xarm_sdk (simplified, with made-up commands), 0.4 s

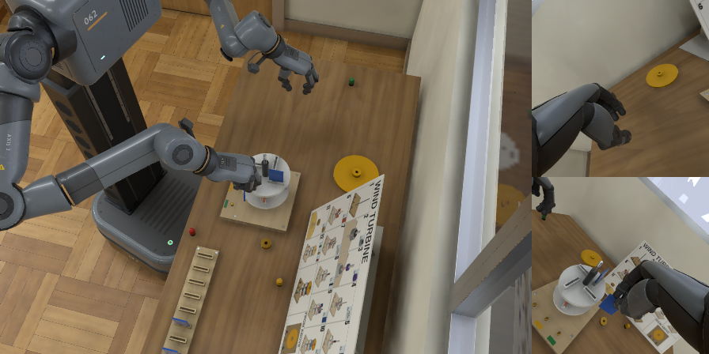R 501 -88 218, 9 6 -99, 82 56 11, 0, tips 16 41 123, 24 55 124, 6 54 125, -13 42 57. L 433 261 155, 3 1 -100, -89 -46 -3, 28, tips 16 -24 124, 26 -69 124, 6 -69 124, -13 -40 66. Base. Camera 904 -566 1337, -29 40 -87, 84 55 -2
right.set_servo_cartesian([500.9, -87.9, 218.0, 173.5, 0.1, 124.3])
right.set_gripper_position(0)
right.move_thumb(16.1, 40.6, 122.6)
right.move_index(24.2, 55.1, 124.5)
right.move_middle(5.6, 54.0, 124.5)
right.move_ring(-13.5, 42.2, 56.5)
left.set_servo_cartesian([433.4, 261.1, 155.1, -178.0, -0.1, -62.6])
left.set_gripper_position(251)
left.move_thumb(16.3, -24.4, 123.6)
left.move_index(25.6, -69.4, 124.2)
left.move_middle(5.6, -69.1, 124.5)
left.move_ring(-13.1, -40.0, 66.5)
base.move(0.0, 0.0, 0.0)

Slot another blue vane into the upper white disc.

right.set_servo_cartesian([496.5, -41.1, 208.5, 173.1, 0.2, 113.8])
right.set_gripper_position(1)
right.move_thumb(20.9, 70.6, 107.6)
right.move_index(23.2, 37.6, 116.4)
right.move_middle(5.6, 38.3, 115.4)
right.move_ring(-13.3, 41.4, 57.0)
left.set_servo_cartesian([433.8, 261.9, 154.8, -178.1, -0.1, -62.6])
left.set_gripper_position(253)
left.move_thumb(16.4, -25.1, 123.7)
left.move_index(25.8, -70.1, 124.2)
left.move_middle(5.6, -69.0, 124.5)
left.move_ring(-13.2, -40.0, 66.3)
